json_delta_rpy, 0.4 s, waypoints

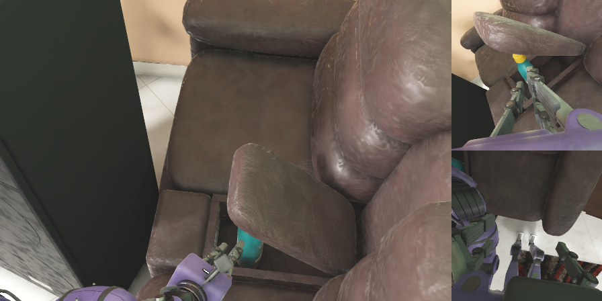R 556 87 863, 0 0 -100, 0 -100 0, 128. L 652 432 652, 28 75 -60, 88 -45 -15, 13. Camera 697 30 1610, -6 56 -83, 99 12 0

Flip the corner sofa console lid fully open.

{"right": {"position": {"x": 0.6, "y": 0.0, "z": -0.6}}, "left": {"position": {"x": 15.8, "y": 52.0, "z": 25.7}, "rotation": {"roll": 0.3, "pitch": -19.4, "yaw": -3.5}}}
